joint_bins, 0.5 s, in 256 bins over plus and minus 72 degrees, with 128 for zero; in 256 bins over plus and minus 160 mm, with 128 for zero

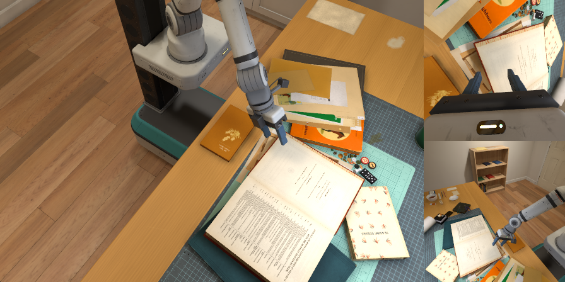R joints 29 19 117 37 20 -137, 564 -224 92, 50 -4 -87, 84 -22 49, 59. Torso joints 339. Camera 679 -743 937, -28 41 -87, 83 56 0

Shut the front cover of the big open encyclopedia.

128 130 129 132 126 123 137 125
